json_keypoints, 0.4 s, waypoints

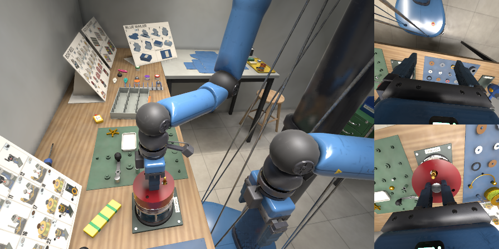R 382 33 149, 0 0 -100, -1 100 0, 25. L 159 202 192, 0 0 -100, 0 100 0, 94. Base. Camera 407 399 645, -22 -76 -61, -97 21 9
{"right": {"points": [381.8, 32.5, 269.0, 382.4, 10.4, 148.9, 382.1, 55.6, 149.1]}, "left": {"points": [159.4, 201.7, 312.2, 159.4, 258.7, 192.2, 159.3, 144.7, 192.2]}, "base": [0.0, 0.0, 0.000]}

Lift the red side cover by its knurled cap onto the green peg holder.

{"right": {"points": [382.5, 26.5, 334.2, 382.8, 16.8, 214.2, 382.7, 36.8, 214.3]}, "left": {"points": [159.2, 201.8, 312.2, 159.2, 258.8, 192.2, 159.1, 144.8, 192.2]}}
